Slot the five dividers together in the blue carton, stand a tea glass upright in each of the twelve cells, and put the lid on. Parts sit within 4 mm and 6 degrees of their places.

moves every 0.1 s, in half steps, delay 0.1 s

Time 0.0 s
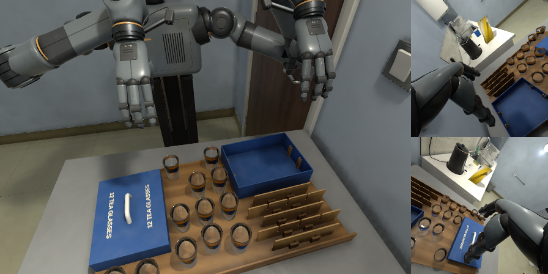C542 R465573356500600500510500400096t517487622i529606624m506607625r482607621e378559386 L555571373500600500489500599096t517513622i529394623m506393625r482393621e579588453

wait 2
Rr501490501
Rr504458495
Rr505437468
Rr503449449
Rr501478455
Rr500497477
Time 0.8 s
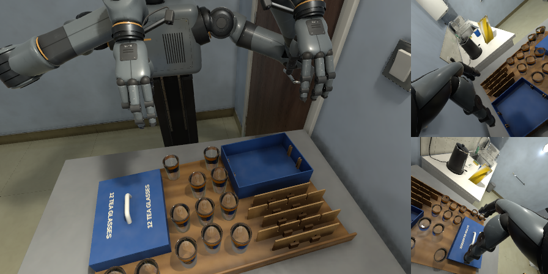C542 R465573356500600500510500400096t517487622i529606624m506607625r487540581e378559386 L555571373500600500489500599096t517513622i529394623m506393625r482393621e579588453

Rr500500492
Rr500500497 Lm500501500r500501500
Rt500506502i499494501m500494500 L488500498500504506500t500495502i499506501m500506500r501506500e501498503
Rt500511502i499489501m500488500 L468500496497508514500t500489502i499511501m500512500r501512500e504496508
Rt500512502i499489501m500488500 L451502494497512522500i499512501m500512500r501512500e504494512
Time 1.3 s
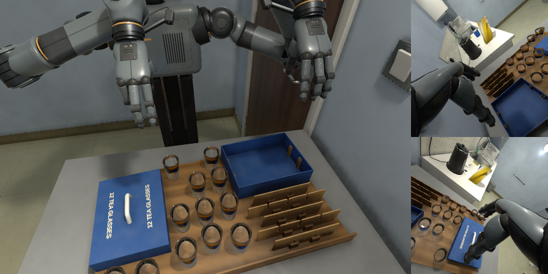C542 R465573356500600500510500400096t517490623i529602625m506603625r487540567e378559386 L553571372496600500491500600096t517510623i529398625m506397625r482397621e579588454

Rt500512500i499488500m500488500 L441502495496514530500t500489500i499512500m500512500r501512500e503500511
Rt500509499i499488500m500488500 L437502494496516532500t500490500i499512500m500512500r501512500e494518500
Rt500509499i499489500m500488500 L435504493496518532500t500490500i499511500m500512500r501512500
Rt500511500i499489500m500488500 L434506495496516532500t500489500i499511500m500512500r501512500
Rt500512500i499488500m500488500 L436506496496516532500t500490500i499512500m500512500r501512500
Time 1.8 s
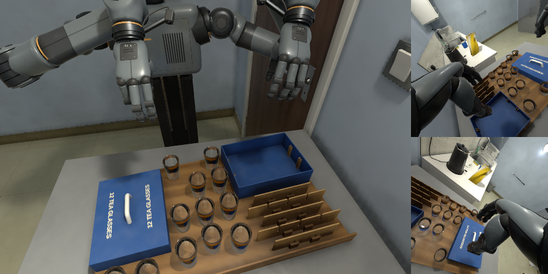C542 R465573356500600500510500400059t517508623i527583625m506583625r487540567e378559386 L535572371469595499506503600059t517493624i527418625m506417625r484417621e577593453

Rt500511500i499488500m500488500 L438506496496518532500t500491500i499512500m500512500r501512500
Rt500510500i499487500m500488500 L439508499496516532500t500491500i499513500m500512500r501512500
Rt500509500i499487500m500488500 L441510501496516532500t500490500i499506500m500511500r500505500
Rt500509500i499493500m500495500 L441512501496516532500t500490500i499506500m500505500r500506500
Rt500510500i500495500m500494500 L442516502496516532500t500498500m500501500
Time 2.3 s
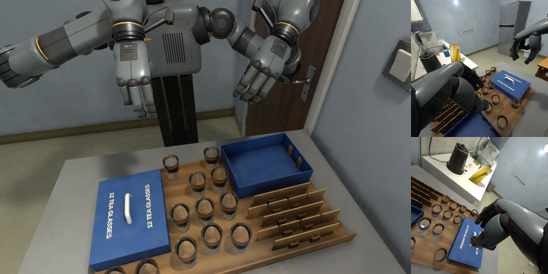C542 R465573356500600500510500400024t517524624i525563625m506564625r487540567e378559386 L517574371442581503519511597027t517478624i525434625m506435625r486433621e569605451

Rt500503499i500496499m500497499 L444520505496518532500t501490498i499509498m500504499
Rt501514496i499490497m500490497r500500498 L444526509496518532500t500497500i500501500m500502500
Rt500503500i500500499m500499500r500499500 L445532513496516532500t500495499i500502499m500501499
Rt500507499i500498499m500497499r500500499 L443542519496516532500t501486496i500506498m500504499
Rt501515495i500494498m500493497r500500498 L441550525496516532500t499499500i500498500m500499500
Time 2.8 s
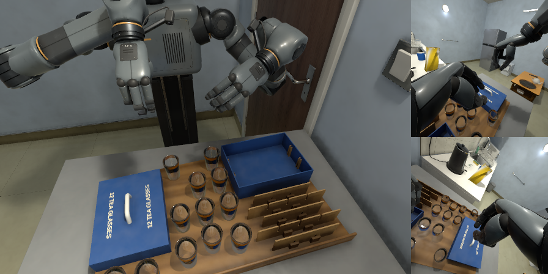C542 R465573356500600500510500400004t518536622i524555623m506557623r487540566e378559386 L502579373423562510529521593016t517471623i525439624m506438624r486437621e560617455

Rt500498501i500502501m500501501r500500501 L439558532496516532500t499502501
Ri500505502m500504502 L438564541496516530500
Rr500500502 L439566549497516528500
Rm500503501 L443564557496514526500
Ri500501500 L446562562497512522500
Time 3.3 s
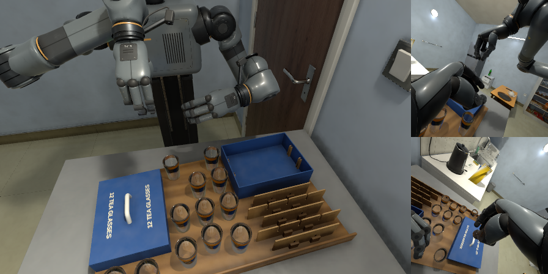C542 R465573356500600500510500400008t517534623i525559625m506559624r487540567e378559386 L483597385409535522535536587015t517469623i525437624m506437624r486437621e539632476

L446558568498512520500
L448550573498512520500e446500581
L451544579498510518500e448492580
L453544579497508514500
L453544579499506510500
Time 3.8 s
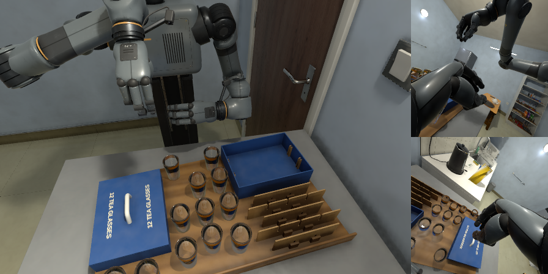C542 R465573356500600500510500400010t517534623i525560625m506560625r487540567e378559386 L468611405406518530535545582015t517469623i525437624m506437624r486437621e525631499

L455542572
L463536561500504500500
L476524541
L491510516
L499502502500500500500
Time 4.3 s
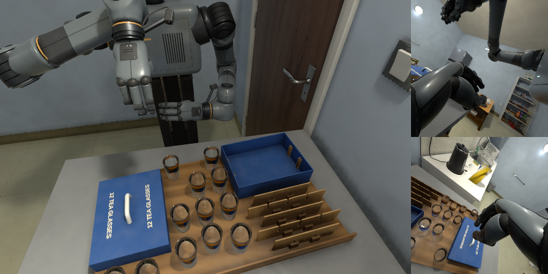C542 R465573356500600500510500400010t517534623i525560625m506560625r487540567e378559386 L459619421407515533536546581015t517469623i525437624m506437624r486437621e521625512

hold
L500500500
B500500503
B500500513
B500500526
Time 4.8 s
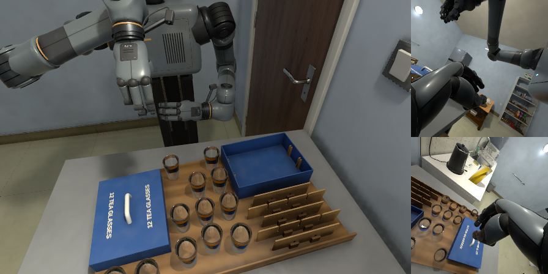C542 R466573356500600500510500401010t517534623i525560625m506560625r487540567e379559385 L459620421406515532535546581015t517469623i525437624m506437624r486437621e521624513

B500500539
R504500501 B500500549
R504500502 B500500558
L502500501 B500500565
R502498501 B500500571
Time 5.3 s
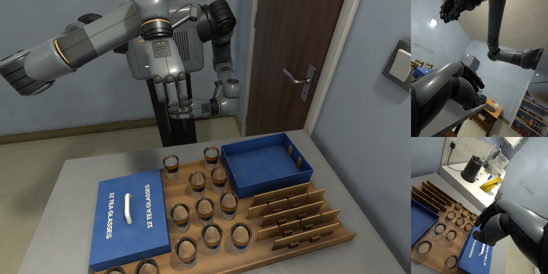C542 R488573360500600500527500404010t517534623i525560625m506560625r487540567e400559372 L470620423402515515521546586015t517469623i525437624m506437624r486437621e514625525

B500500574
R502500501 B500500575
B500500574
B500500572
B500500567
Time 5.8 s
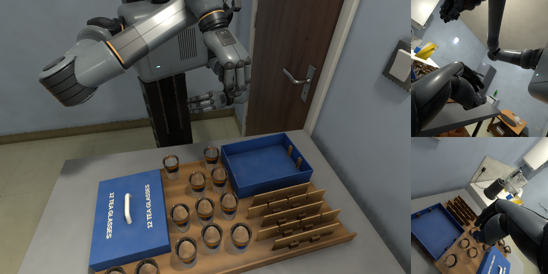C542 R518573373500600500551500414010t517534623i525560625m506560625r487540567e426559363 L484620429402515490498546589015t517469623i525437624m506437624r486437621e502625537

B500500559
B500500550
B500500540
R496500498 B500500528
B500500516
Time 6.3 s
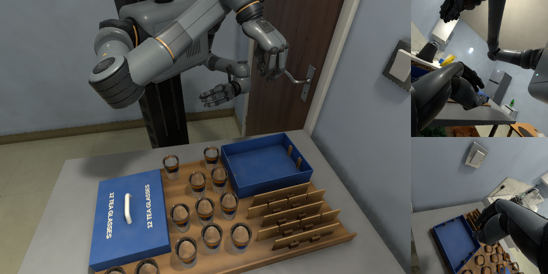C542 R541573390500600500569500428010t517534623i525560625m506560625r487540567e455559359 L496620437406515468478546586015t517469623i525437624m506437624r486437621e488624547

hold
hold
R499500498
hold
hold
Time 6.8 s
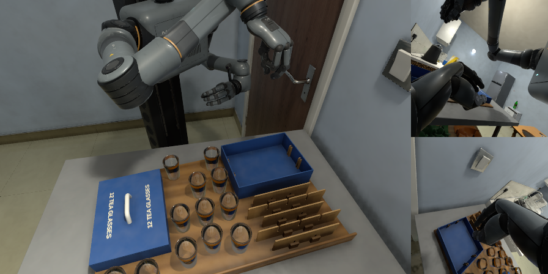C542 R542573391500600500570500429010t517534623i525560625m506560625r487540567e456559359 L496620438407515466477546586015t517469623i525437624m506437624r486437621e488624547

E499500
E486498
E459495
E426492
E400489
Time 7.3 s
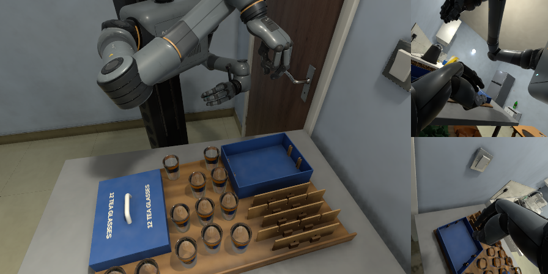C542 R542573391500600500570500429010t517534623i525560625m506560625r487540567e456559359 L496620437407515467477546586015t517469623i525437624m506437624r486437621e488625547

E391488
E402489
E431492
hold
hold
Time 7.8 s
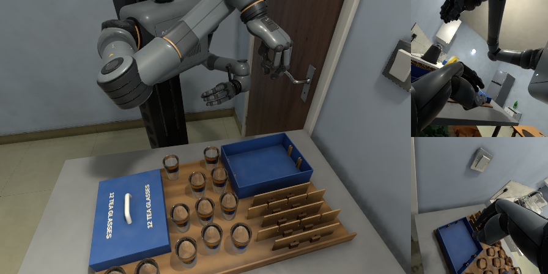C542 R542573391500600500570500429010t517534623i525560625m506560625r487540567e456559359 L496620437407515467477546586015t517469623i525437624m506437624r486437621e488625547

hold
hold
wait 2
R501502498
R503518482500506500500e481488493
R507538460498512499500e475488492
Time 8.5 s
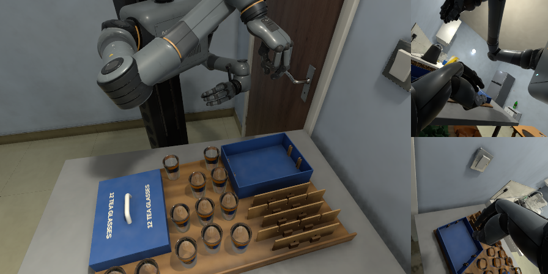C542 R543575389500600500569500428010t517534623i525560625m506560625r487540567e454558359 L496620438407515467477546586015t517469623i525437624m506437624r486437621e488625547

R509554439498516499500e472510489
R510566429499520497500e477526493
R513572423497522497500e483532495
R513572423496522499500e486526497
R512572425496522499500
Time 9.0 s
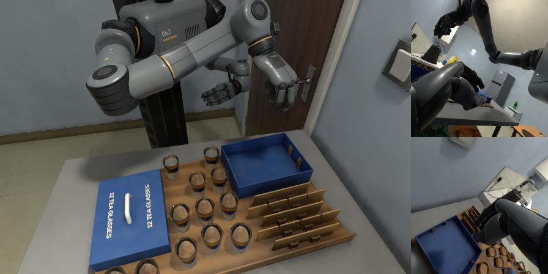C542 R545593370500600498554498416010t517534623i525560625m506560625r487540567e449564357 L496620437407515467477546586015t517469623i525437624m506437624r486437621e488625547

R512570425497520497500
R512572425497520497500
R512572425496522499500
R512572425496522499500
R514572426497520497500
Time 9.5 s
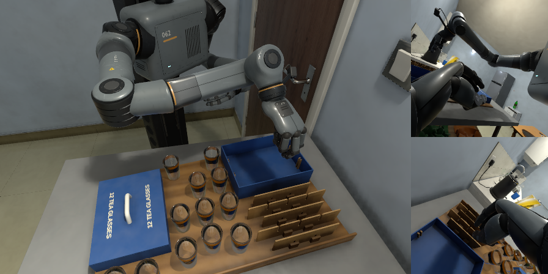C542 R548610351501600495538495408010t517534623i525560625m506560625r487540567e448570358 L496620437407515467477546586015t517469623i525437624m506437624r486437621e488625547

R512574430495520496500
R511576440497518497500
R506564462498512499500
R505548482498506499500
R504526495
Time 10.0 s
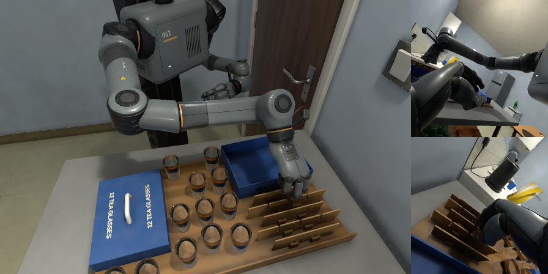C542 R551631335501600493523493403010t517534623i525560625m506560625r487540567e453580361 L496620437407515467477546586015t517469623i525437624m506437624r486437621e488625547

hold
hold
hold
hold
R499520502
R499540504
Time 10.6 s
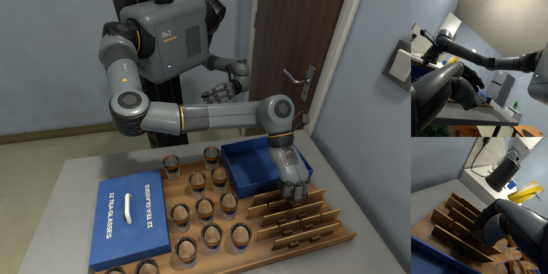C542 R551632335502600492523492403010t517534623i525560625m506560625r487540567e453581361 L496620437407515467477546586015t517469623i525437624m506437624r486437621e488625547

R499542504
R500532500
R500520500
hold
hold
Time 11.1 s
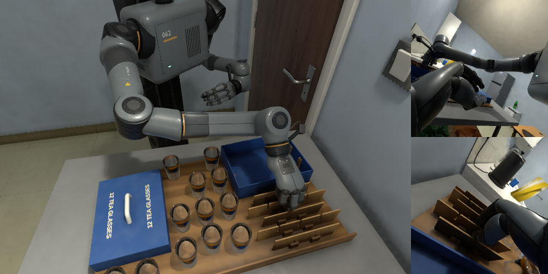C542 R551641336502600492523492403010t517534623i525560625m506560625r487540567e453585362 L496620437407515467477546586015t517469623i525437624m506437624r486437621e488625547

hold
Rt500504500i500495500m500495500
hold
Rt500504500i499495500m500494500
Rt500504500i499495500m500494500
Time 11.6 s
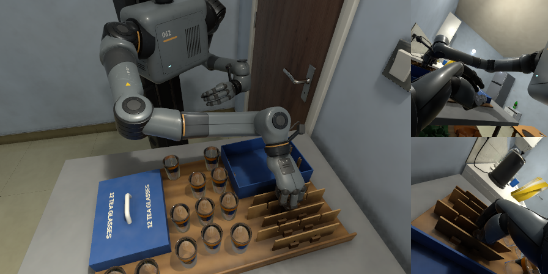C542 R551641336502600492523492403002t517537623i524556625m506556625r487540567e453585362 L496620437407515467477546586015t517469623i525437624m506437624r486437621e488625547

Rt500504500m500499499
Rt500506498i500496498m500496497
R499498502t502520492i499490495m500490494r500500498
R499490502t504531484i499483492m500483491r500500497
R500468500t505534481i498481491m500482490r500500497
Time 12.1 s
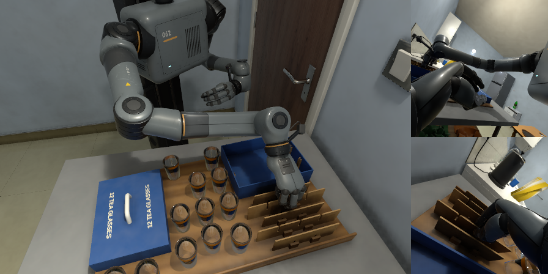C542 R551640336502600492523492403000t517540623i524554624m506554624r487540565e453584362 L496620437407515467477546586015t517469623i525437624m506437624r486437621e488625547

R500440500m500481489r500500497e497470492
R498420506i498480490r500500497e495462490
R495412518500498500500r500500497e494464489
R488432542500496500500m500482490r500500497e488478491
R480470574500494500500e487496495
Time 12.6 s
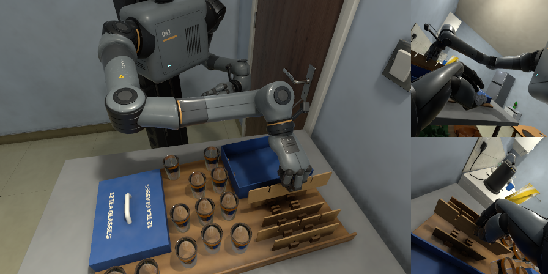C542 R550622338502600492524492403000t517541623i524553625m506553624r487540561e452577360 L496620438407515467477546586015t517469623i525437624m506437624r486437621e488625547

R476500596499492502500r500501497e486510499
R473510601501492503500e493514502
R478510590502494501500e499510502
R483508566502496501500m500482489r500501499e501510503
R490504541
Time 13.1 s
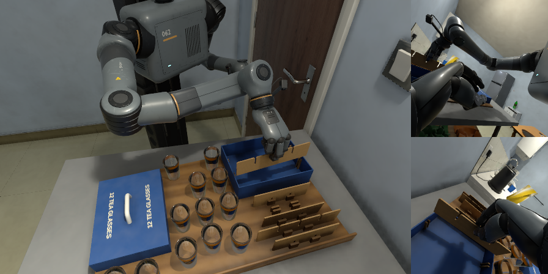C542 R544621363503600492530492405000t517541623i524553625m506553625r487541558e449579359 L496620438407515467477546586015t517469623i525437624m506437624r486437621e488625547

R495504517
Rr500501499
hold
R500500500500498500500
hold
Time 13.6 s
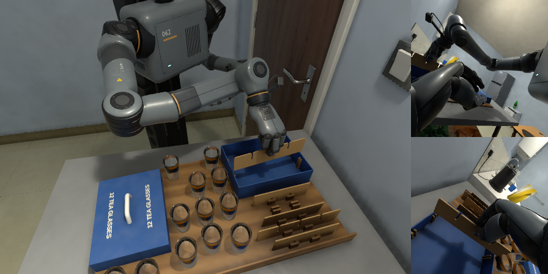C542 R543622366503600493531492405000t517541623i524553625m506553625r486543556e449580360 L496620437407515467477546586015t517469623i525437624m506437624r486437621e488625547

hold
Rt508533482
hold
hold
Rm500483490
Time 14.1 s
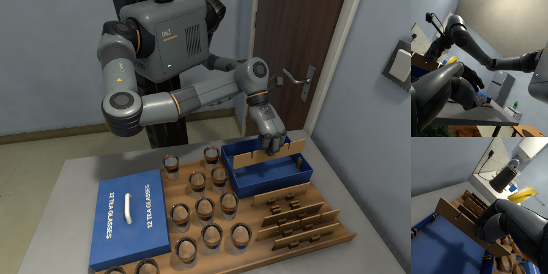C542 R543622366503600493532492405000t518541623i524554625m506552624r486543556e449580360 L496620437407515467477546586015t517469623i525437624m506437624r486437621e488625547

Rt506533482
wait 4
R503502499495500507500
R504504500491502512500
R504508501
R502512501
